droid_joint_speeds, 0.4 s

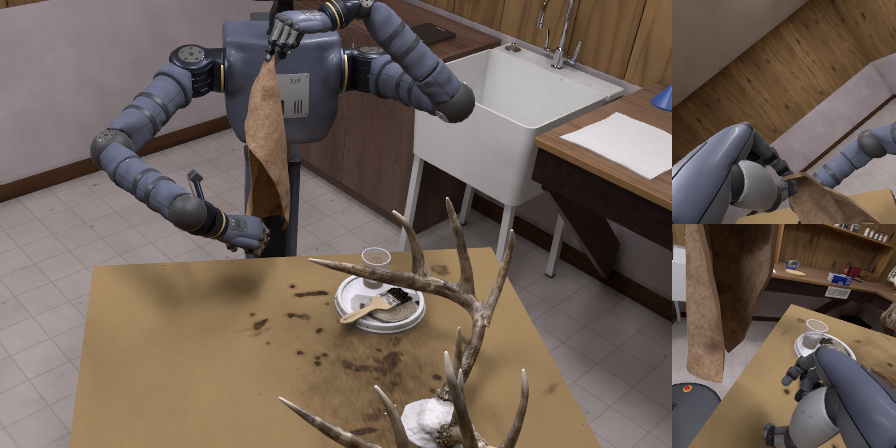R joints 74 36 -74 73 126 -84 -50, 508 -118 1037, -42 12 -90, 0 99 14, 32, tips 15 15 124, 15 80 125, 6 44 74, -10 40 66, -21 40 60. L joints 97 25 -42 115 87 -68 29, 380 -62 1422, 20 -54 -82, -28 77 -57, 0, tips 15 -38 125, 17 -51 126, 6 -45 63, -10 -43 56, -22 -41 51. Torso joints 758. Camera 1939 -231 2068, -81 17 -56, 17 98 6

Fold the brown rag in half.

[-0.02, 0.04, 0.01, 0.10, 0.00, 0.04, 0.04, 0.67, 0.000, 0.000, 0.000, 0.000, 0.000, 0.000, 0.000, 0.000, 0.000, 0.000, 0.000, 0.000, 0.000, 0.000, 0.000, 0.00, 0.00, 0.00, 0.00, 0.00, 0.00, 0.00, 1.00, 0.000, 0.000, 0.000, 0.000, 0.000, 0.000, 0.000, 0.000, 0.000, 0.000, 0.000, 0.000, 0.000, 0.000, 0.000, 0.000]
